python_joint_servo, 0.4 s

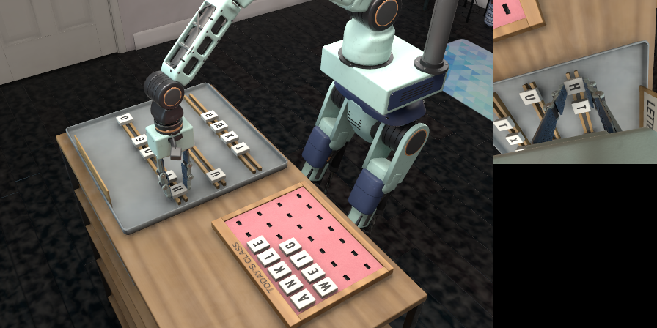R joints 2 57 8 75 -8 49 -82, 633 23 45, 0 0 -100, 100 0 0, 41. Torso joints 407. Base. Camera 976 943 957, -38 -65 -66, -85 52 -1
arm.servo_j([0.041, 0.988, 0.131, 1.314, -0.147, 0.848, -1.440])
arm.gripper.move(0.041)
torso.move(0.407)
base.move(0.000, 0.000, 0.000)

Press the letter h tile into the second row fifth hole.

arm.servo_j([-0.010, 0.892, 0.128, 1.394, -0.132, 0.863, -1.391])
arm.gripper.move(0.030)
